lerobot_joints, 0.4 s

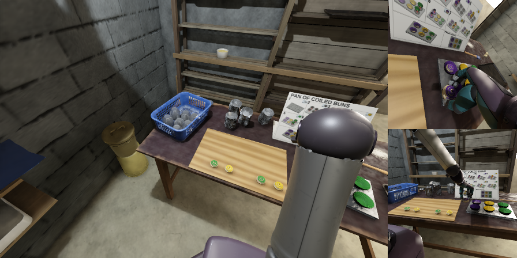R joints -7 37 -29 104 -12 10 44, 566 -181 94, 0 0 -100, 71 -70 0, 37, tips 15 20 124, 24 72 126, 6 73 125, -10 41 61, -22 40 55. Torso joints 705. Camera 18 183 743, 66 26 -70, 36 -93 0
{"j1.pos": -7.0, "j2.pos": 37.0, "j3.pos": -28.7, "j4.pos": 104.2, "j5.pos": -12.2, "j6.pos": 10.4, "j7.pos": 44.1, "grip.pos": 39, "thumb_x.pos": 15.3, "thumb_y.pos": 20.4, "thumb_z.pos": 124.5, "index_x.pos": 24.0, "index_y.pos": 72.4, "index_z.pos": 125.7, "middle_x.pos": 5.9, "middle_y.pos": 73.2, "middle_z.pos": 125.4, "ring_x.pos": -10.0, "ring_y.pos": 40.9, "ring_z.pos": 61.2, "little_x.pos": -21.5, "little_y.pos": 40.4, "little_z.pos": 55.2, "t1.pos": 704.8}

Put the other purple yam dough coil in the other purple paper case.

{"j1.pos": 1.7, "j2.pos": 41.7, "j3.pos": -26.6, "j4.pos": 97.3, "j5.pos": -8.6, "j6.pos": 12.4, "j7.pos": 41.3, "grip.pos": 24, "thumb_x.pos": 15.4, "thumb_y.pos": 26.4, "thumb_z.pos": 123.6, "index_x.pos": 23.6, "index_y.pos": 69.5, "index_z.pos": 125.2, "middle_x.pos": 5.9, "middle_y.pos": 69.6, "middle_z.pos": 124.4, "ring_x.pos": -10.0, "ring_y.pos": 41.0, "ring_z.pos": 61.0, "little_x.pos": -20.8, "little_y.pos": 39.6, "little_z.pos": 55.7, "t1.pos": 704.8}
